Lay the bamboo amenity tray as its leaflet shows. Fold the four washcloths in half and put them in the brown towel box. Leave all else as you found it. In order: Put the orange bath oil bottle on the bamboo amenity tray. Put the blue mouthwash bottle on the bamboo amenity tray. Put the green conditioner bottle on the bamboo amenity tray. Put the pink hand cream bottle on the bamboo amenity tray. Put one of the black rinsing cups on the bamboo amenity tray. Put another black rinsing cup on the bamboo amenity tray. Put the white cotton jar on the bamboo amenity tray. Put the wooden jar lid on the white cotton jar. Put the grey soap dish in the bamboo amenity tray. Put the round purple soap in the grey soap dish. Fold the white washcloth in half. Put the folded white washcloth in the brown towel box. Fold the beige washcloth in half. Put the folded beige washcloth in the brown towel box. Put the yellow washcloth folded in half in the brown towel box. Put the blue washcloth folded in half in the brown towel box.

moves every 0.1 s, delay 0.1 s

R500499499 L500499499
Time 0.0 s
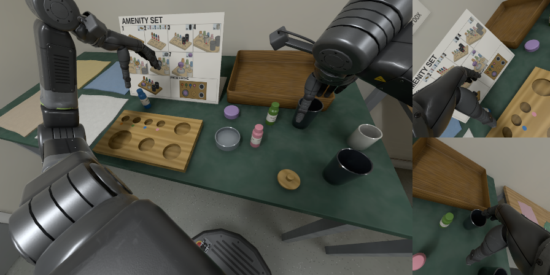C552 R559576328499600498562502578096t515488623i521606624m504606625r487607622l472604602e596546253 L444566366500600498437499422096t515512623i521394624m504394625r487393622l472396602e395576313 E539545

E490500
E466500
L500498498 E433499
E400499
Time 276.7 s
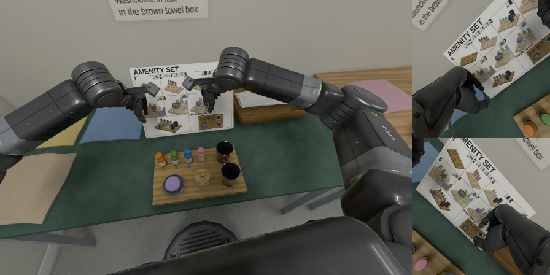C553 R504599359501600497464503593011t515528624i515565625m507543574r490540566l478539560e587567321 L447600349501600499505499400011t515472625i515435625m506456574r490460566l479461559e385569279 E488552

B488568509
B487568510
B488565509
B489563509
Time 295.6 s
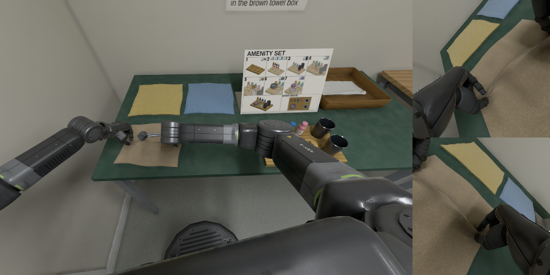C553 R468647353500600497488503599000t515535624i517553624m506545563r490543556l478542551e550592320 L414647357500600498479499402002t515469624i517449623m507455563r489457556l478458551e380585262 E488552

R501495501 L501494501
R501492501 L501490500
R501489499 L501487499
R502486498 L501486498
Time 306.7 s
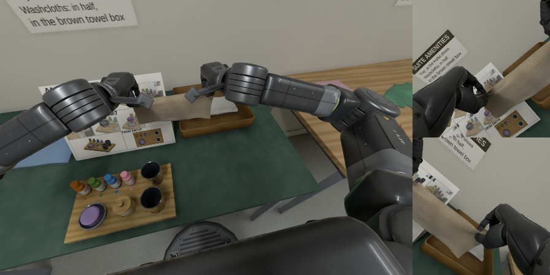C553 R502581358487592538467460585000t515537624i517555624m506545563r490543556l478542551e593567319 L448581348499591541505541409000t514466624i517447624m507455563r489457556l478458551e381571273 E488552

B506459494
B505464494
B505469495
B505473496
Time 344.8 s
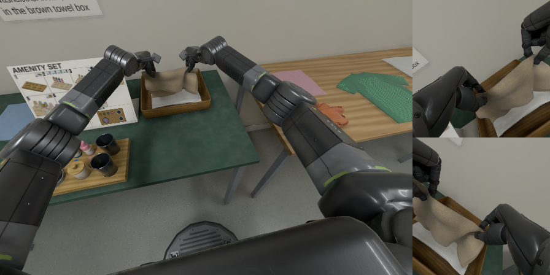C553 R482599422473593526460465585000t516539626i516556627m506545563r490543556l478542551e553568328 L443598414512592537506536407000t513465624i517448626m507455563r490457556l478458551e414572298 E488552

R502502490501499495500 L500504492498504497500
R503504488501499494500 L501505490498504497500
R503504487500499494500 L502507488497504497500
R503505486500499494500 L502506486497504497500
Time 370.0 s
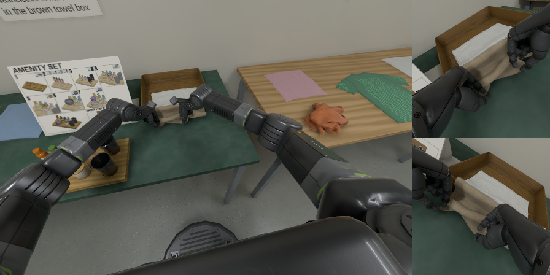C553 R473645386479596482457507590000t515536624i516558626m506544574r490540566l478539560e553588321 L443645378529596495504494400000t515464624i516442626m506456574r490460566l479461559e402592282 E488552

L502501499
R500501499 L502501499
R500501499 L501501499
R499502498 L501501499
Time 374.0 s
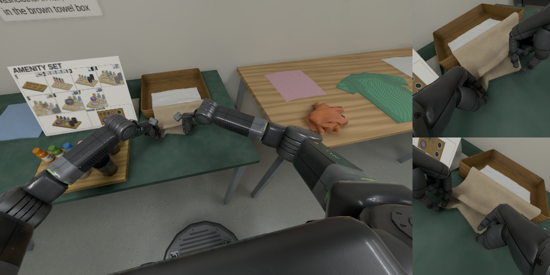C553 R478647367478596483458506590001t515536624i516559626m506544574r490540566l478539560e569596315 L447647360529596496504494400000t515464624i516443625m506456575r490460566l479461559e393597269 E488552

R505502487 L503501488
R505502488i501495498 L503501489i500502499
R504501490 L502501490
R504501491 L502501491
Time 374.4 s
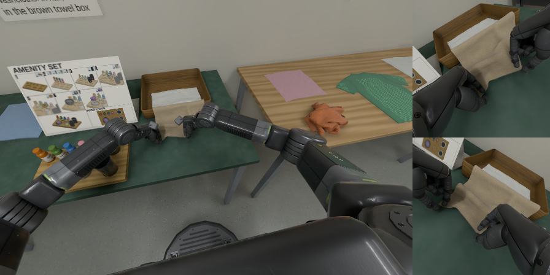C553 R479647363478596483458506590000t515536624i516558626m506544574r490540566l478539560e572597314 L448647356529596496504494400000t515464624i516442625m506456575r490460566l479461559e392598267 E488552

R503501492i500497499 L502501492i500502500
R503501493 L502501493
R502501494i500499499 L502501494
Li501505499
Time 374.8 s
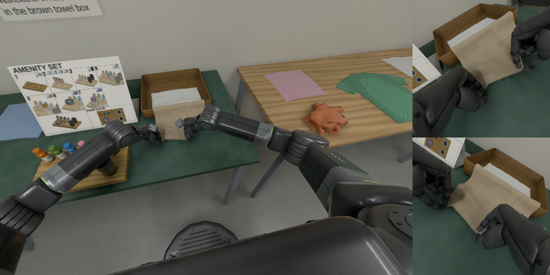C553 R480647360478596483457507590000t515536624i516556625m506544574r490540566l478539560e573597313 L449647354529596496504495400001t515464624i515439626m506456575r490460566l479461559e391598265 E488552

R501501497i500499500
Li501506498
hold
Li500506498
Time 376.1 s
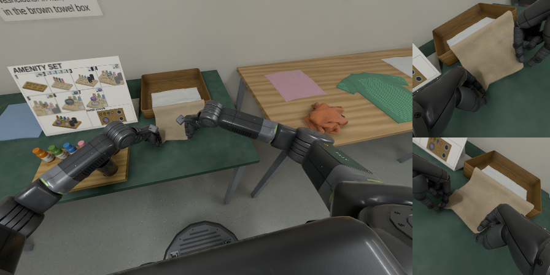C553 R483641359480596483457507590000t515536624i516557625m506544574r490540566l478539560e576595314 L449647353529596496504494400000t515464624i516444625m506456575r490460566l479461559e391598265 E488552

R519482500503500495500 Li499500500
R522487500503501495500
R524492502503501494500
R524495504503501494500
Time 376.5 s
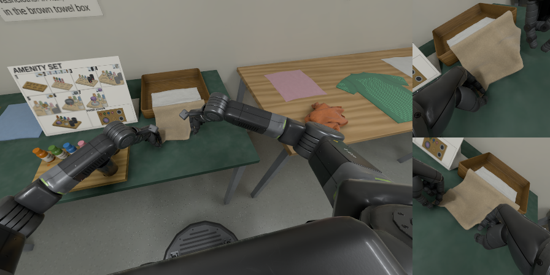C553 R490634360486598486458507590000t515536624i516557625m506544574r490540566l478539560e580591315 L449647353529596496504494400000t515464624i516444625m506456575r490460566l479461559e391598265 E488552

R522498504503500495500 Li500499500
R520499505503500495500e512492499 Li499499500
R517500505502501496500
R515500506502501496500
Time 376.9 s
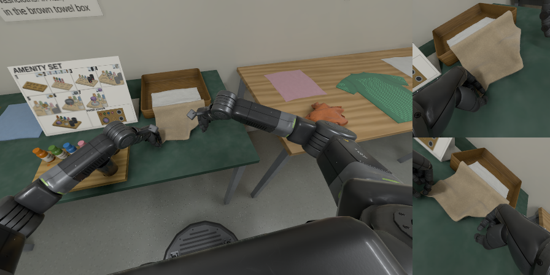C553 R499633362494599490459506591000t515536624i516557625m506544574r490540566l478539560e585588314 L449647353529596496504494400000t515464624i516443625m506456575r490460566l479461559e390598265 E488552

R513502505501500497500
R511502505501500497500 Li499498501
R509501503
R506500501501500498500
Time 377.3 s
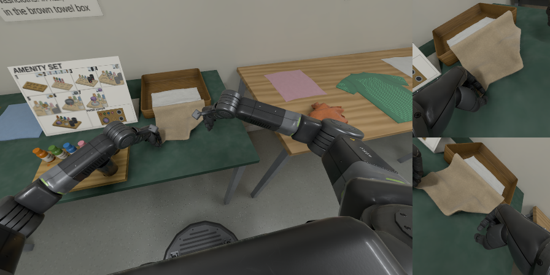C553 R505634365498600492460506592000t515536624i516557625m506544574r490540566l478539560e588587314 L449647353529596496504494400000t515464624i516443625m506456575r490460566l479461559e390598265 E488552

R503500500
Li499497500
hold
hold
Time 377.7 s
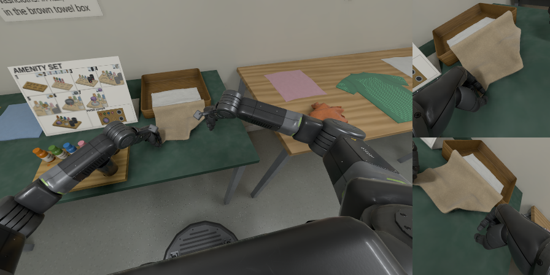C553 R506634365500600493460506592000t515536624i516557625m506544574r490540566l478539560e588587314 L449647353529596496504494400000t515464624i516443625m506456575r490460566l479461559e390598265 E488552

R497499502 Li499497501
R494498506500501501500
R490498510
R487498512
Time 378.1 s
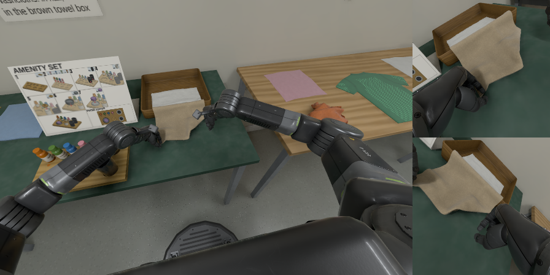C553 R505634367499600493461506592000t515536624i516557625m506544574r490540566l478539560e587587315 L449647353529596496504494400000t515464624i516443625m506456575r490460566l479461559e390598265 E488552

R485499515 Li499496501
R485501517500500501500
R485501518
R485501518500500501500
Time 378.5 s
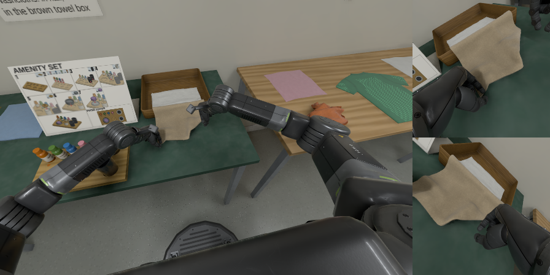C553 R500634373499600493461506592000t515536624i516557625m506544574r490540566l478539560e580587317 L449647353529596495504494400000t515464624i516443625m506456575r490460566l479461559e390598265 E488552

R485502517500500501500
R487505515500500501500
R489508513500500502500
R490510511 Li499495501
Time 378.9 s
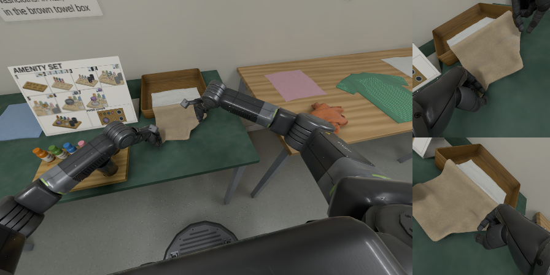C553 R494636380497600492461507592000t515536624i516557625m506544574r490540566l478539560e572587320 L449647353529596495504494400000t515464624i516443625m506456575r490460566l479461559e391598265 E488552

R493511507
R495512503
R497512501
R499511500e497501500
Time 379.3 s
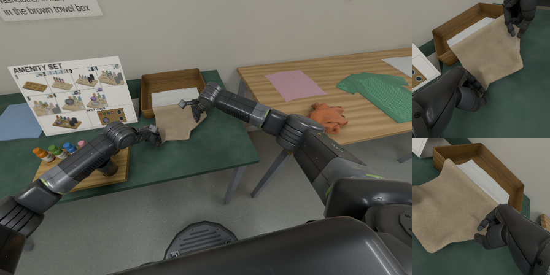C553 R490640383496600492461506592000t515536624i516557625m506544574r490540566l478539560e567589320 L449647353529596495504494400000t515464624i516443625m506456575r490460566l479461559e391598265 E488552

R500508500
R500505500
R500503499 Li499495501
R501501499
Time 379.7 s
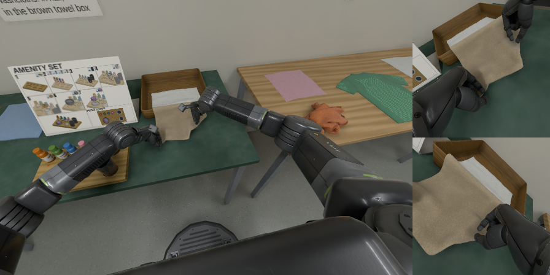C553 R490644384496600492461506592000t515536624i516557625m506544574r490540566l478539560e566589320 L449647353529596495504494400000t515464624i516443625m506456575r490460566l479461559e391598265 E488552

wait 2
Ri500501500 Li499494502
hold
R500500499
R500501499
R500502499
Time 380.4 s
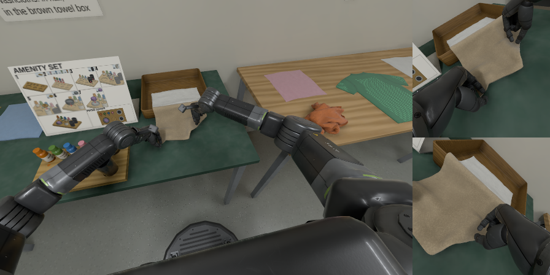C553 R490645384496600492461506592000t515536624i516558625m506544574r490540566l478539560e566589320 L449647353529595495504494400000t515464624i516442626m506456575r490460566l479461559e391598265 E488552

R500502500
R501502499i499500500
hold
R501501497 L501501498
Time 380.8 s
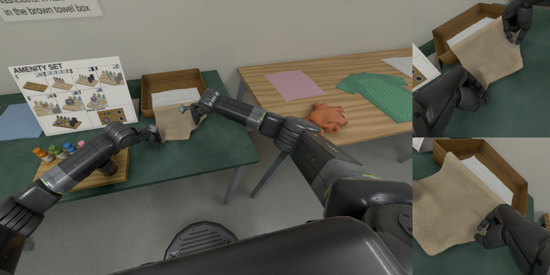C553 R489646384496600492461506592000t515536624i516558625m506544574r490540566l478539560e565590320 L449647353529595495504494400000t515464624i516442626m506456575r490460566l479461559e391598265 E488552

R502501495 L502501496
R503502493t499500500 L502501493
R503502491 L503501491i499495500
R503501488 L503501489i499497500
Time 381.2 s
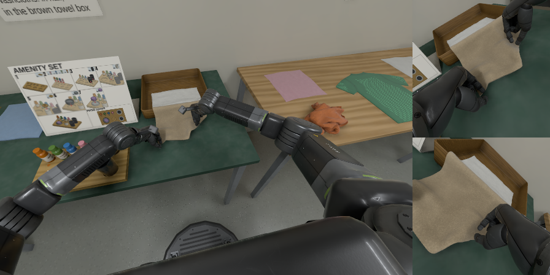C553 R490646383496600492461505592001t515536624i516560626m506544574r490540566l478539560e567590319 L449647352529596496504494400001t515464624i515439627m506456575r490460566l479461559e390598264 E488552

R504502486 L504501488i500501499
R504502485i500497499 L505501485i500505499
R504501484i500496499 L505501483i501509498
R505501482 L504500482i501510498
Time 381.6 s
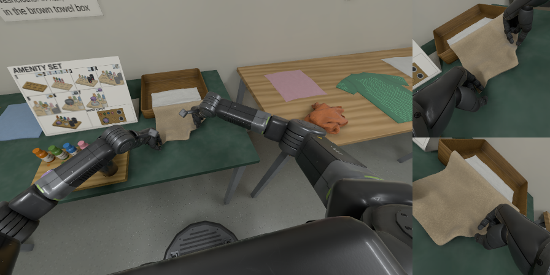C553 R491646378496600493461505592002t515536624i515561626m506544574r490540566l478539560e570591318 L450647347529596496504495400005t515464624i514433627m506456575r490460566l479461559e389599261 E488552

R505501481i500495499 L504500482i501510498
R505501481i500496499 L505500482i501508498
R505501481i500495499 L505499483i501506498
R505501481 L505499483i500504499
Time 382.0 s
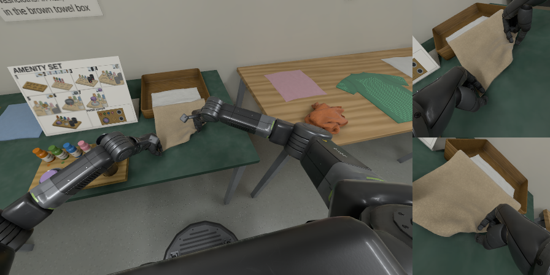C553 R492646372496600493461505592001t514536624i516559626m506544574r490540566l478539560e574593316 L452647341529596496504494400000t515464624i516442625m506456575r490460566l479461559e387600257 E488552

R505501481 L505499483
R505501481t501500500 L505500483i500498501
R505501482 L504500484i500496501
R505502483i501495498 L504501484
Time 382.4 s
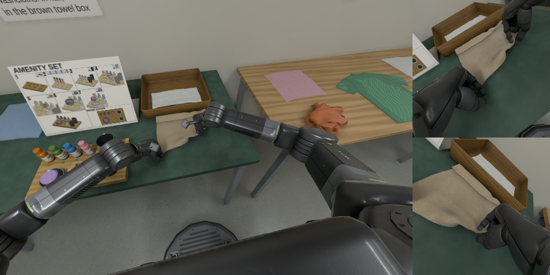C553 R494646365496600493461505592001t515536624i516558626m506544574r490540566l478539560e578594314 L453647334529596496504494400000t515464624i516446624m506456575r490460566l479461559e386601254 E488552

R505502484 L505501485
R504501484 L505501486i499499500
R504501485 L504502487
R504501486 L504502488
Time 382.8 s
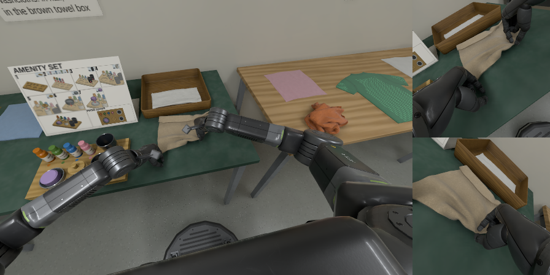C553 R495646360496600493461505592000t515536624i516556625m506544574r490540566l478539560e581596312 L455648328529596496504494400000t515464624i516441625m506456575r490460566l479461559e385601250 E488552

R503501488i500498499 L503502488i500501500
R503501488i500498500 L503502488i500502500
R503502489 L502501489
R503502490 L503502490i500504499
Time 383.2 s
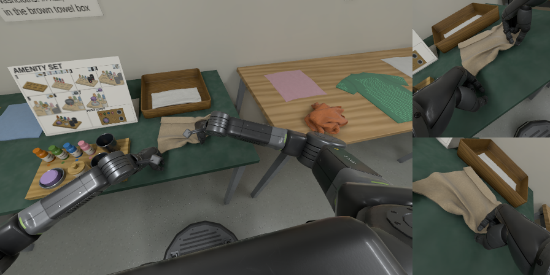C553 R496646355496600493461505592000t515536624i516558625m506544574r490540566l478539560e583596311 L456648325529596496504495400001t515464624i515439626m506456575r490460566l479461559e384602248 E488552

R503502490 L502502491
R503502491i501494498 L502501492
R502502492i501493498 L502501493i500503499
hold
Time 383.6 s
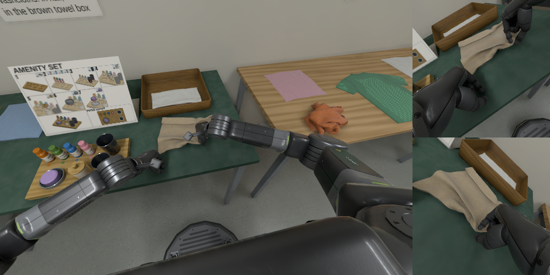C553 R497646353496600493461505592001t515536624i515560626m506544574r490540566l478539560e584597310 L457648322529596496504495400000t515464624i516441626m506456575r490460566l479461559e384602246 E488552

Ri501494498
Ri501494498 Li500502500
hold
hold
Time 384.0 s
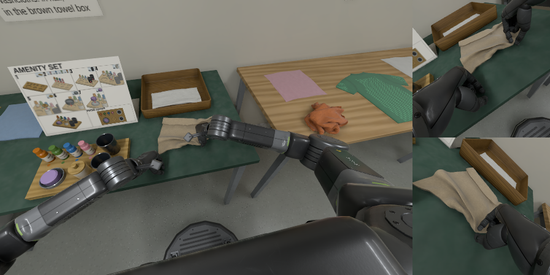C553 R497646352496600493461505592000t515536624i516558625m506544574r490540566l478539560e584597310 L457648321529596496504494400000t515464624i516443625m506456575r490460566l479461559e384602246 E488552

hold
Rt499499500i500496498
R501498498t500493500i500503499 L500496499t500506500i499495499
R501493498t500488500i499511499 L500490499t500512500i499487499
R500487499t500484500i499518499 L499482500t500516500i499481500
R500483501i499518500 L498478501t500513500
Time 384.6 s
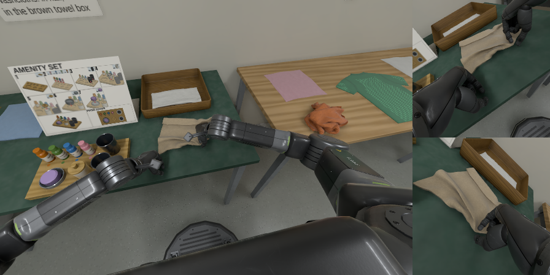C553 R497645351496600492461506592011t515528624i516563624m506544574r490540566l478539560e584596310 L457645321529596495504494400010t515471624i515436625m506456575r490460566l479461559e383601247 E488552

R500479502i500509501 L497475504500501501500i500492500
R502477502500501500500 L495473510500501502500i500498500
R505477503501502500500i500499501 L493474514501502504500
R508478503501503499500 L492476518502502505500
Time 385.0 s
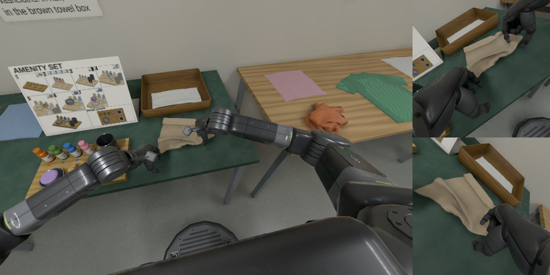C553 R497638352496600492461506592026t515519624i515576625m506544574r490540566l478539560e585594312 L455637323528596495504494400026t515481624i515425625m506456575r490460566l479461559e382598250 E488552

R511479504501504499500 L491478521502503506500
R513479504502505499500 L491480523502503506500
R515481505502505499500 L491481524503503506500
R515481505503505499500 L492481524503503505500
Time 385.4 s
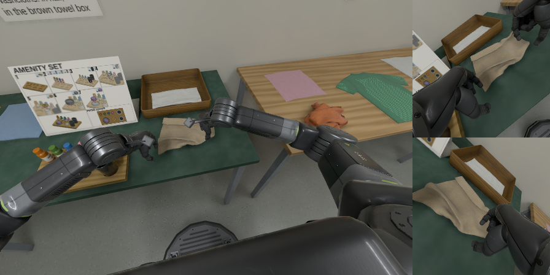C553 R501630354497600494466504594026t515518624i515576625m506544574r490540566l478539560e587591312 L451628331520598497500497400027t515482624i515424625m506456575r490460566l479461559e382594257 E488552

R515482506503504499500e509488502 L491481524503502505500
R514482506503504499500 L491483524502502504500
R514485507502504499500 L492486523502502504500
R513486507502504499500 L493487522503502504500
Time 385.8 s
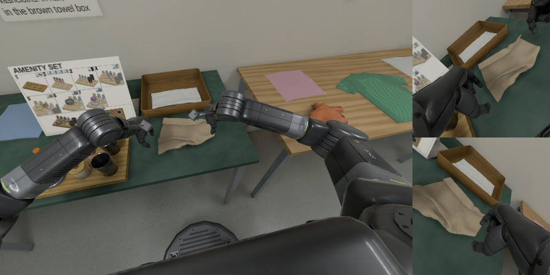C553 R507623357498600498472501596026t515518624i515576625m506544574r490540566l478539560e590587313 L447621341514599500497500400027t515482624i515424625m506456575r490460566l479461559e384591263 E488552

R512488507502503499500 L494490520503502503500e502491512
R511488505502502500500 L494492517502501503500
R510490504502502500500 L495493515502501502500
R508492504502502499500 L497493513502501502500
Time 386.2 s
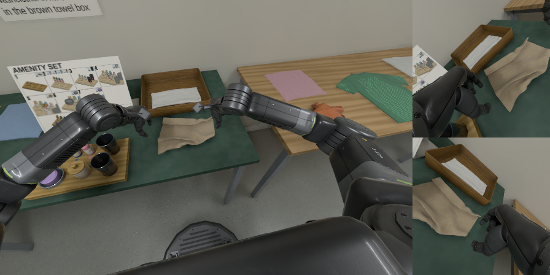C553 R512618360498600501476499597026t515518624i515576625m506544574r490540566l478539560e593584313 L444617350509600502494503400027t515482624i515424625m506456575r490460566l479461559e385587268 E488552

R506494504502502499500 L498495511
R505494503 L498496508501501501500
R503496501501501500500 L499498504
hold
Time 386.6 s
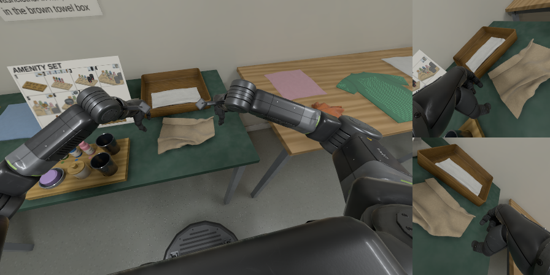C553 R515615362499600503479496598026t515518624i515576625m506544574r490540566l478539560e594583312 L443615355507600504492504400027t515482624i515424625m506456575r490460566l479461559e386586271 E488552

R500499499 L500499499
hold
hold
R498500504499499501500 L505499505
R496501510498498502500 L510500512499500499500
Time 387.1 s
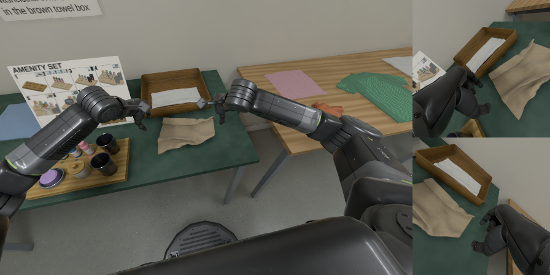C553 R515615362499600504479496598026t515518624i515576625m506544574r490540566l478539560e594583312 L443615355507600504492505400027t515482624i515424625m506456575r490460566l479461559e386586271 E488552

R493503515497498503500 L516501517499500498500
R491505516497497504500 L519503520499500498500
R489507518497496504500 L522505523499500498500
R489510520497496504500 L522507524499500498500
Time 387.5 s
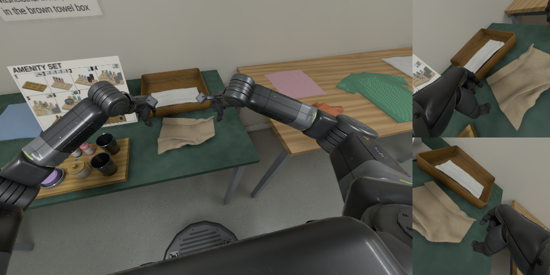C553 R512616367495600500476499597026t515518624i515576625m506544574r490540566l478539560e592583313 L448616362509600502492503400027t515482624i515424625m506456575r490460566l479461559e392586277 E488552

R489513522497497504500 L520510525499500498500
R490516523498498503500 L517513525499500498500
R492519523499498502500 L512517525499500498500
R493521522499499502500e486503504 L507521524
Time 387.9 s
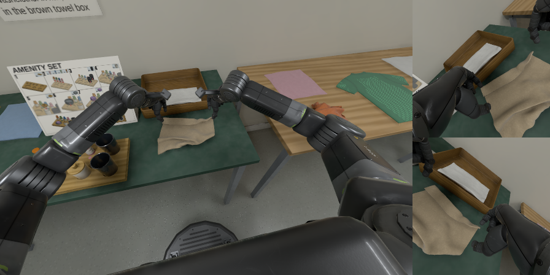C553 R507622376491599495472502596026t515518624i515576625m506544574r490540566l478539560e586585315 L457621372512599500492501400027t515482624i515424625m506456575r490460566l479461559e402587285 E488552

R493523519 L502524522
R494523516 L498526518
R496522511501500500500 L496525513
R498520507 L496523509
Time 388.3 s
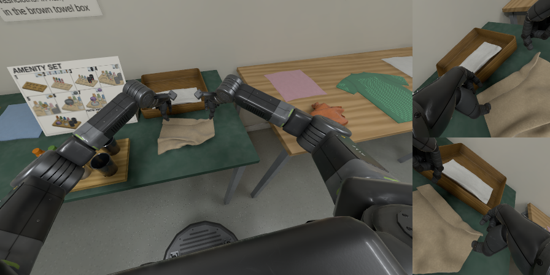C553 R505632384489599493471503596026t515518624i515576625m506544574r490540566l478539560e580587317 L458631381513599499492500400027t515482624i515424625m506456575r490460566l479461559e410589289 E488552

R500518504 L498520505
R500517502 L500519502
R500515500 L500517501
R501512499 L499514500
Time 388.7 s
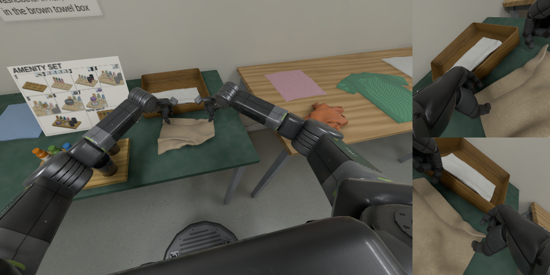C553 R504640387489599494471503596026t515518624i515576625m506544574r490540566l478539560e578590316 L458640384513599499492500400027t515482624i515424625m506456575r490460566l479461559e414592289 E488552

R501508499 L499510500
R500506499 L499507499
hold
L500501499
